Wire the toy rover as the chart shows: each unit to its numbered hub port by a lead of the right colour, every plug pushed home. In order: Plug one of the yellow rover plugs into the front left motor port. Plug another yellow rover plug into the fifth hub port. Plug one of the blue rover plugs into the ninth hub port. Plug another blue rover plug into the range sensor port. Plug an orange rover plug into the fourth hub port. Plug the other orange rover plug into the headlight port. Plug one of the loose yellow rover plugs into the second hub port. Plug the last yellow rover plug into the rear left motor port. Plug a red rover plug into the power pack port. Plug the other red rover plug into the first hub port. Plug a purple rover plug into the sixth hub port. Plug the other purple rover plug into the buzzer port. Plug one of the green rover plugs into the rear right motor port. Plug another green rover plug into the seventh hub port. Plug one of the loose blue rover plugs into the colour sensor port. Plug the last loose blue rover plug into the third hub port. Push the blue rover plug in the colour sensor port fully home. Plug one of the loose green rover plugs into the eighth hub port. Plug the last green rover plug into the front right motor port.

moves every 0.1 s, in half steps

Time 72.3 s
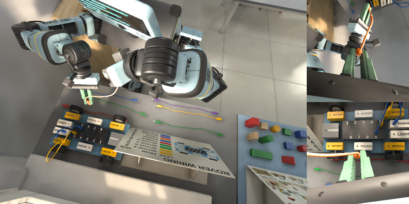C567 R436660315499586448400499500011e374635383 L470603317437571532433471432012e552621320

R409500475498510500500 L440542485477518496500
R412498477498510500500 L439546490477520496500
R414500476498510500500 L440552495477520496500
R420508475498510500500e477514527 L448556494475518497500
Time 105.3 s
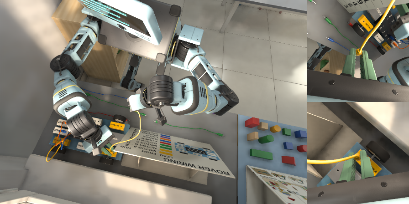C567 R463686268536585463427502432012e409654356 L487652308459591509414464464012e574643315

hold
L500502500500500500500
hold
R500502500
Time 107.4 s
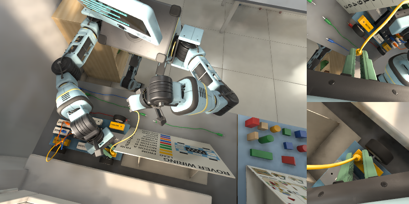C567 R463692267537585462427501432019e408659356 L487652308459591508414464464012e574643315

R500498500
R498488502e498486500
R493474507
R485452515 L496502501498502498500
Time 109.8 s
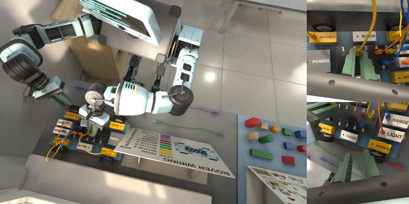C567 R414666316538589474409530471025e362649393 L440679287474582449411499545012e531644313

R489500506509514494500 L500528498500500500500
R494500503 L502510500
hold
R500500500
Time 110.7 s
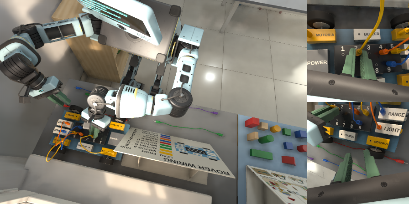C567 R412666317538589475408534481025e361649394 L440686286474582449411500545012e531647313

L500514500
L500520500
L500522500
L500526500
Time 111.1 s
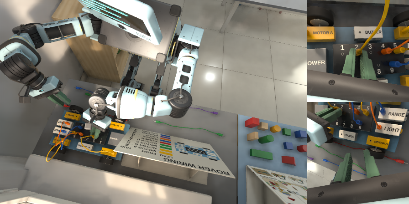C567 R412666317538589475408534481025e361649394 L440689286473582448411499545012e532649313

L500528500
L500526500
L500520500
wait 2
L500512500
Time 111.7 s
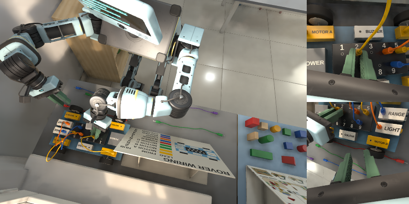C567 R412666317538589475408534481025e361649394 L440691286473581447411499545012e532650312

L500506500504500497515
L500504500504500497508
hold
hold
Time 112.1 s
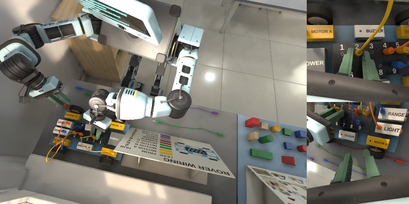C567 R412666317538589475408534481025e361649394 L440692286474582449411500545020e531650313

L500496500
R496500503504506499500 L503488504
R491500506509512496500 L506476509e504482501
R483500509515518491500 L510454518e509466504
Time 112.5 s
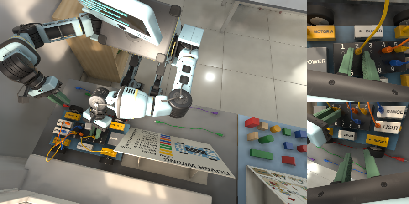C567 R411666318539589477408536486025e361649395 L440689287474582449411500545020e532648313

R478502512518524488500 L515434526
R476500515518528488500 L519416533
R474502513520530490500 L522414539500500500540
R476500513520528490500 L530424541502502500540
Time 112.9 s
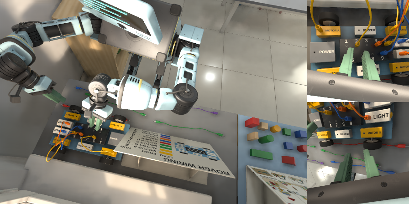C567 R407666320542589481410544507025e360649397 L444674293474582449411500545020e535639314

R478500514520528488500 L545444544504504497540e534462506
R476500513520528488500 L565474548504508497530
R476500513520528490500e494494513 L578498554504510497500
R478498512520528490500 L584510555505510495500
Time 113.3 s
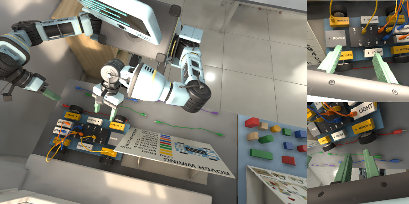C567 R401666323546588485419548533025e358649400 L455665303472583451413500549065e546634314

R478498512520528488500 L582512555507510495500
R476502513520528488500 L564510545505508495500
R476502513520526488500 L542508528504506497500
R480506512520526488500 L519506515
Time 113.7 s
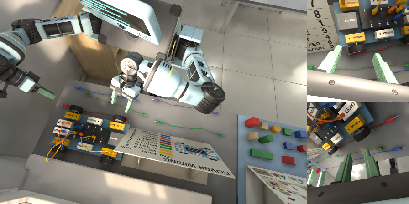C567 R396666327551585489435547559025e357649403 L471666315471585456417500555065e558635314

R482510510520528490500 L507504505
R483516509520528490500
R487520509520528488500
R487522509520528488500
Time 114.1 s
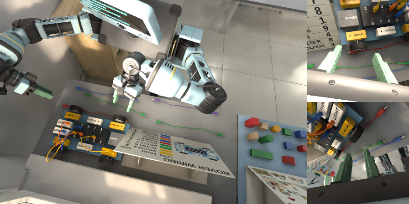C567 R392669329556582490454541579025e355651406 L472667315471586457417500556065e559636314

R485522507520528488500
R487520507520528488500
R487520507520528490500
R485520507518528490500e493502518
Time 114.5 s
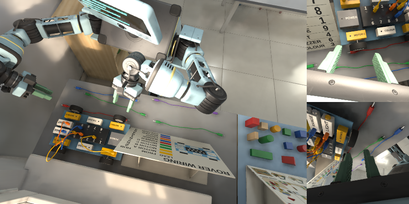C567 R389674330561579490476530592025e354654409 L472667315471586457417500556065e559636314

R485520507518528488500
R485520507520528488500
R487522507520528488500
R485520507520528488500
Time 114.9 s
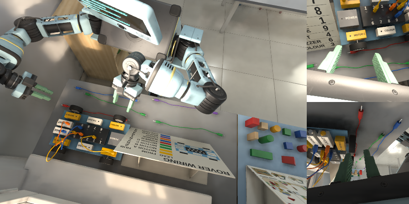C567 R386679332565575488499517599025e352656413 L472667315471586457417500556065e559636314

R487520507520526490500
R489526506518526490500
R493534505515522491500
R500548502511514494500
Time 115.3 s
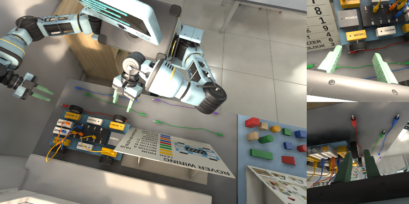C567 R384684333569571485518502598025e351658417 L472667315471586457417500556065e559636314

R508560498506508497500
R509552496 L500500498
R508532498
R506514499e500498498
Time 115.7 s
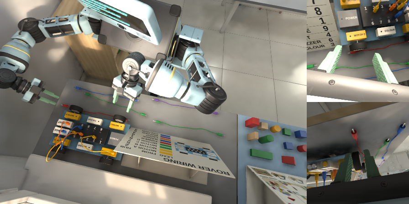C567 R385695333569571485522500598025e351662418 L472667315472586457417500556065e559636314

hold
hold
hold
R504518499
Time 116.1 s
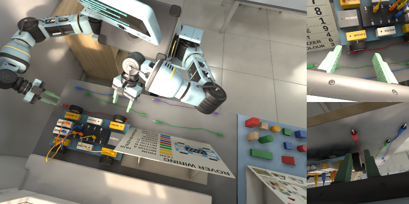C567 R386695333569571485522500598025e351661418 L472667315472586457417500556065e559636314

R508536498
R512552498
R514556497
R511544496
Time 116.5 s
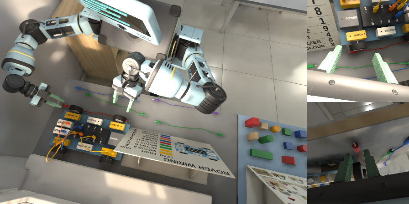C567 R388704333569571485522500598025e351665418 L472667315472586457417500556065e559636314

R507524496500502500500
R502510500
hold
hold
R498500500500500500475
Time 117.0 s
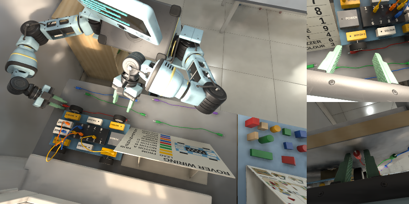C567 R389709332569571484522500597025e351666418 L472667315471586457417500556065e559636314

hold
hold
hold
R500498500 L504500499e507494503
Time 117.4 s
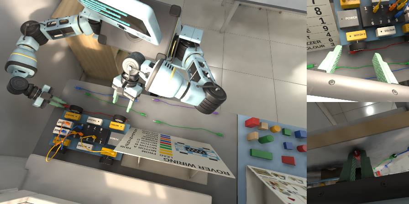C567 R389709332569571484522500597012e351666418 L472667315472586457417500556065e559636314

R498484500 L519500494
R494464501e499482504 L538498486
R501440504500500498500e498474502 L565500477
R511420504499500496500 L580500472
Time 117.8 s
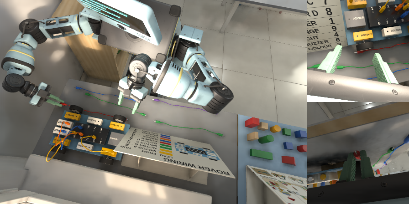C567 R388701333569570484523500597012e351663418 L480667312471586457417500556065e568637315

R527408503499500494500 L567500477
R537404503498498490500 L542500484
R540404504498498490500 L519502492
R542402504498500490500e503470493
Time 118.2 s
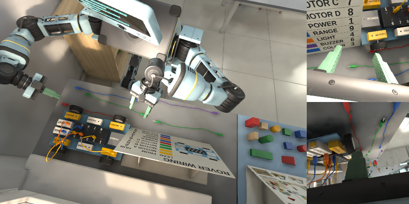C567 R394683333573567484522500598000e351658418 L491667309471585457417500556065e580640317

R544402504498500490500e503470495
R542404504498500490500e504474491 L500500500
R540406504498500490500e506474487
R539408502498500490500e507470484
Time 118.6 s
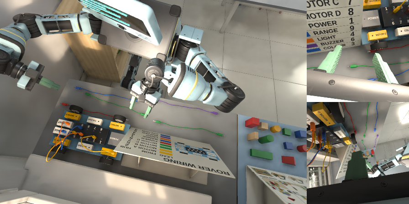C567 R404659334578561482522500597000e352652416 L491667309471586457417500556065e580640317

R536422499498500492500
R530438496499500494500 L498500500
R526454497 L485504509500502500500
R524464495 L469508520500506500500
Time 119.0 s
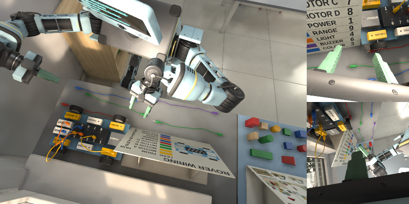C567 R411645334580557482522499597000e354647412 L490667309471586457417500556065e578640317

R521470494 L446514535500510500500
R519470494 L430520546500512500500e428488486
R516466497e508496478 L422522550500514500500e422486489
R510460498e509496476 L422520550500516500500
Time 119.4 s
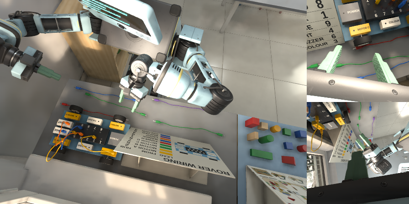C567 R416637333580557482522500597000e356644408 L475671318468586460422501563065e564638314

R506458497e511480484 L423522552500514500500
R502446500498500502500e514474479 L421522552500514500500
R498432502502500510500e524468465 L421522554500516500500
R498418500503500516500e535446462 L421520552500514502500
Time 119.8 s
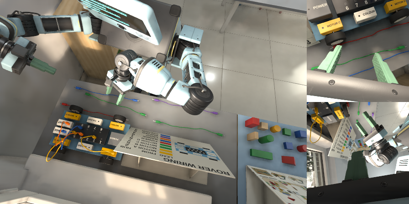C567 R416627333579558482522500597000e360639402 L460675328465586463429501570065e545637313

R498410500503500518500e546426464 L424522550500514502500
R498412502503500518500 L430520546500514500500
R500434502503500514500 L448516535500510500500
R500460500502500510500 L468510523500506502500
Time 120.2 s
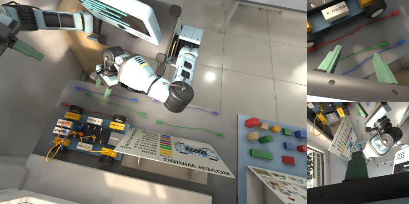C567 R416608333571568484522500598000e370624395 L444680339461586467436501577065e529639316

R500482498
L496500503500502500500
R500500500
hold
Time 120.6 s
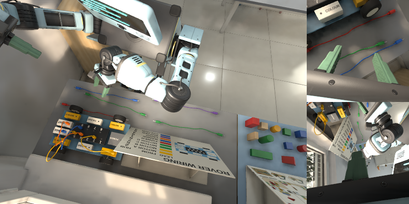C567 R416605333569571484522500598000e372622394 L441681341460586468438501579065e527639316

R498502500500500500525
R492518500
R484540501
R472564501500502500500
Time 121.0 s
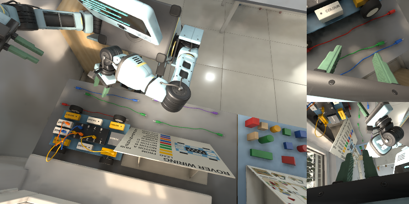C567 R414609333569571484522500598025e369625395 L441681341460586468438501579065e527639316

R462584501
R460594502e456556537
R460596504
R460596506500502500500
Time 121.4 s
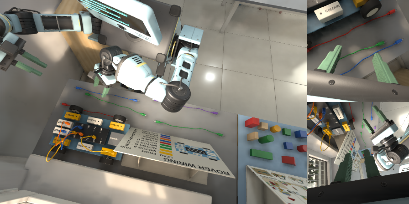C567 R407626334569571484523500597025e360637403 L441681341460586468438501579065e527639316

R458596504
R458594502
R458594502502502500500e480544534
R458594504e483538536
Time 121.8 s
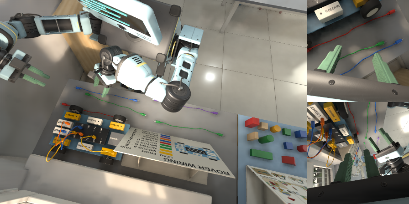C567 R398647334569571483524500597025e354649411 L441681341460586468438501579065e527639316

R458594504e486536533
R458594504
R460594504500502500500
R464594503
